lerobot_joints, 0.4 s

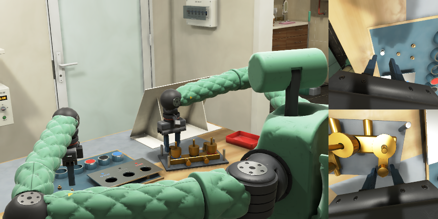R joints 108 55 -103 125 -81 85 -83, 620 -211 50, 0 0 -100, 46 89 0, 38. L joints 96 56 -85 113 96 -97 105, 709 271 88, 0 0 -100, 74 -68 0, 35. Torso joints 510. Camera -335 1214 737, 55 -79 -29, -83 -56 -3
{"right_j1.pos": 107.7, "right_j2.pos": 54.8, "right_j3.pos": -102.8, "right_j4.pos": 125.3, "right_j5.pos": -81.1, "right_j6.pos": 85.5, "right_j7.pos": -83.5, "right_grip.pos": 34, "left_j1.pos": 95.6, "left_j2.pos": 55.8, "left_j3.pos": -85.4, "left_j4.pos": 112.9, "left_j5.pos": 96.1, "left_j6.pos": -96.9, "left_j7.pos": 105.0, "left_grip.pos": 32, "t1.pos": 510.4}

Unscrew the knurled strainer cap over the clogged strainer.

{"right_j1.pos": 109.4, "right_j2.pos": 54.6, "right_j3.pos": -104.6, "right_j4.pos": 125.3, "right_j5.pos": -80.4, "right_j6.pos": 84.6, "right_j7.pos": -37.7, "right_grip.pos": 34, "left_j1.pos": 95.7, "left_j2.pos": 55.8, "left_j3.pos": -85.4, "left_j4.pos": 112.9, "left_j5.pos": 96.2, "left_j6.pos": -97.0, "left_j7.pos": 105.0, "left_grip.pos": 32, "t1.pos": 508.7}
